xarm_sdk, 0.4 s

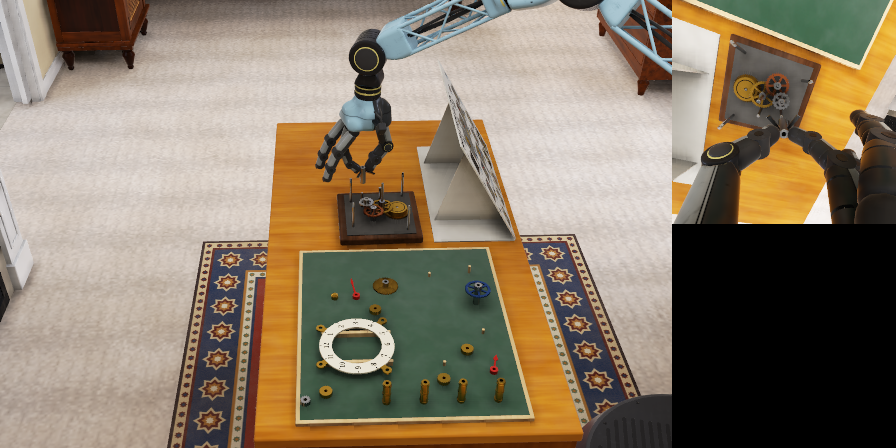R 886 -196 152, 4 7 -100, 88 47 6, 9, tips 0 -18 176, 30 95 176, 0 15 178, -30 95 176. Camera 600 1388 1205, 17 -78 -61, -98 -21 -1
arm.set_servo_cartesian([885.8, -195.9, 151.7, 176.3, -2.4, 118.4])
arm.set_gripper_position(51)
arm.move_thumb(0.0, -17.7, 175.7)
arm.move_index(30.3, 94.6, 176.2)
arm.move_middle(0.0, 14.8, 178.1)
arm.move_ring(-30.3, 95.1, 175.8)

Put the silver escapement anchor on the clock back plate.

arm.set_servo_cartesian([885.5, -198.8, 132.2, 176.3, -2.2, 118.4])
arm.set_gripper_position(0)
arm.move_thumb(0.0, -12.1, 173.8)
arm.move_index(30.3, 94.4, 176.2)
arm.move_middle(0.0, 6.2, 175.2)
arm.move_ring(-30.3, 94.8, 175.9)
